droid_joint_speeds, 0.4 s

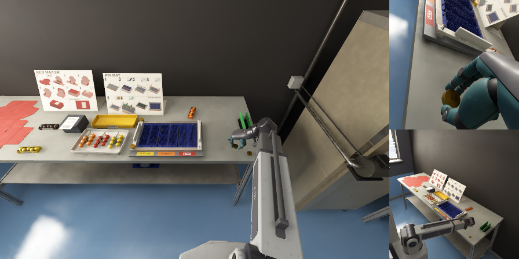R joints 16 83 89 37 -77 -84, 634 -47 85, 0 0 -100, 48 88 0, 21, tips 15 28 121, 23 64 123, 7 65 122, -8 29 71, -17 29 64. Torso joints 701. Base. Head 1 46. Camera 35 173 832, 70 2 -72, 3 -100 0

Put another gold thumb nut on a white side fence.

[-0.27, 0.11, 0.011, 0.00, -0.08, 0.06, 0.94, 0.000, 0.000, 0.000, 0.000, 0.000, 0.000, 0.000, 0.000, 0.000, 0.000, 0.000, 0.000, 0.000, 0.000, 0.000, 0.000, 0.000, 0.000, 0.000, 0.00, 0.00]
